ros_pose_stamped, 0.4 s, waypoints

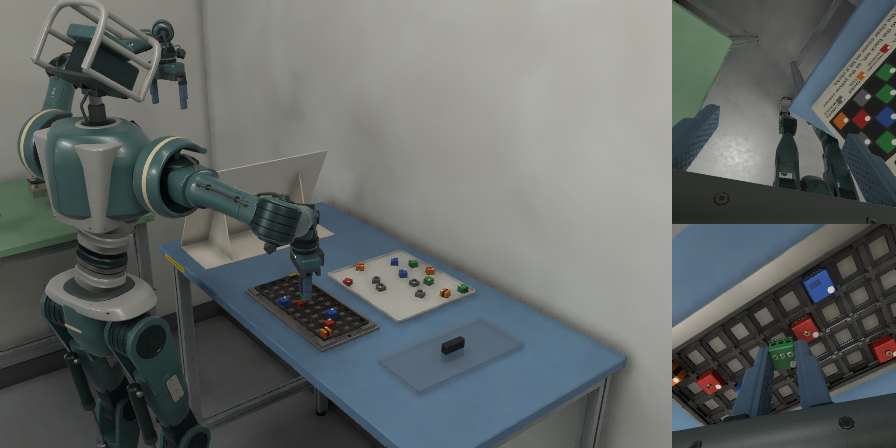R 260 -413 60, 1 1 -100, 61 79 1, 20. L 479 251 408, 0 0 -100, 0 -100 0, 110. Base. Camera -972 -1333 910, 76 51 -40, 56 -83 0
right_pose: {position: {x: 0.2604, y: -0.4131, z: 0.0599}, orientation: {x: 0.320, y: 0.947, z: 0.004, w: 0.003}}
right_gripper: {position: 0.0201}
left_pose: {position: {x: 0.4789, y: 0.2506, z: 0.4078}, orientation: {x: 1.000, y: 0.000, z: 0.000, w: 0.000}}
left_gripper: {position: 0.1100}
base: {forward: 0.0000, left: 0.0000, turn_left: 0.000}

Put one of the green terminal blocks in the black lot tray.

right_pose: {position: {x: 0.2309, y: -0.4097, z: 0.0468}, orientation: {x: 0.170, y: 0.985, z: 0.004, w: 0.000}}
right_gripper: {position: 0.0161}
left_pose: {position: {x: 0.4793, y: 0.2505, z: 0.4076}, orientation: {x: 1.000, y: 0.000, z: 0.000, w: 0.000}}
base: {forward: 0.0000, left: -0.0002, turn_left: 0.000}
